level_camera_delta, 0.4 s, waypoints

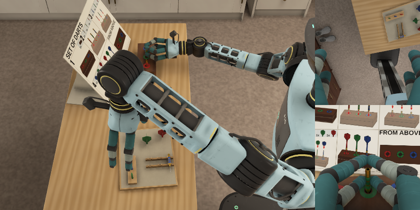R -52 1101 1203, -100 7 1, 1 0 100, 0, tips 19 -6 130, 19 7 130, -19 11 131, -19 -9 131. L -74 728 490, 0 100 0, 23 0 97, 112, tips 19 66 131, 19 -66 131, -19 -66 131, -19 66 131. Base. Camera 1194, -1 78 63, 100 1 0

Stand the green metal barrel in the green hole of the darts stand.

R500512501500500499500t500501500i500497499m500493497r500507498 L500500500500500500500 B500500500
